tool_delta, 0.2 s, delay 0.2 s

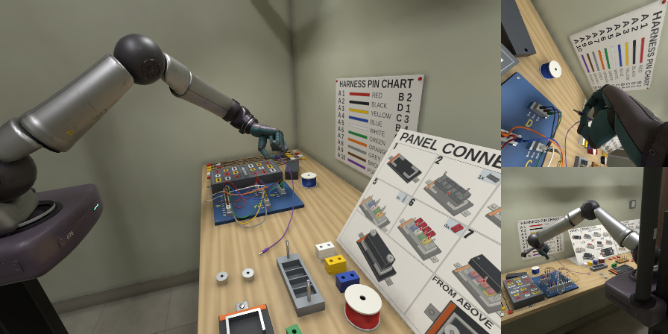R 59 260 734, 14 83 -55, 99 -10 10, 0, tips 18 38 106, 19 53 108, 6 45 62, -10 43 55, -22 42 50. Base. Camera 405, -4 35 94, 99 12 0

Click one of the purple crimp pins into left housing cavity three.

R527426512501462487500t503517490i504484489m500499501r500500500l500500500
